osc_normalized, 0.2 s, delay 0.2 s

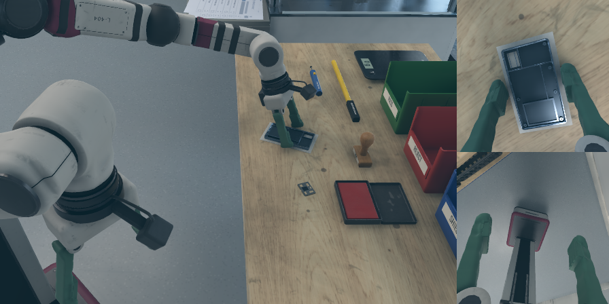R 522 75 226, 0 0 -100, 0 -100 0, 100. L 372 652 20, 35 13 -93, 36 -93 0, 71. Camera 826 -42 667, -52 54 -66, 72 70 1

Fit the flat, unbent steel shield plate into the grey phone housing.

[0.000, 0.000, 0.000, 0.000, 0.000, 0.000, -1.00, 0.000, -0.006, 0.056, 0.000, 0.000, 0.000, -0.42]
